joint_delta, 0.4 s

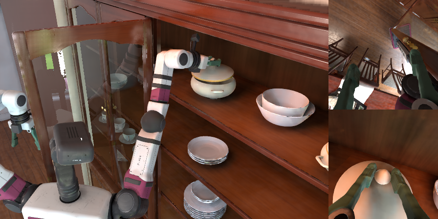R joints 131 38 20 -21 -82 -168, 520 -442 461, 76 -60 -26, -62 -78 0, 29. L joints 16 147 100 -32 97 -170, 270 286 142, 0 0 -100, 0 -100 0, 100. Torso joints 945. Camera -611 -425 851, 87 14 -48, 16 -99 1

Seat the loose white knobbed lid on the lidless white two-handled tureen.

R477506520515481497472 L505496502497503503500
